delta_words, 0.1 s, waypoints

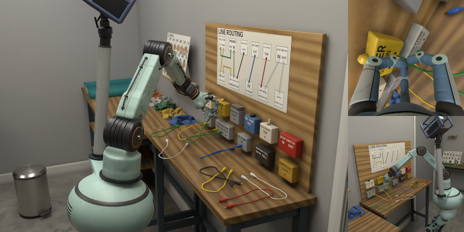R 203 564 1850, 69 71 15, -69 71 -15, 5, tips 0 -6 127, 13 2 132, -12 2 132. Base. Camera 714, -1 29 96, 100 2 0

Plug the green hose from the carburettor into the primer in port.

R up 2 tipaway 0 close 5t500500500i488498492m512498492 B500500500
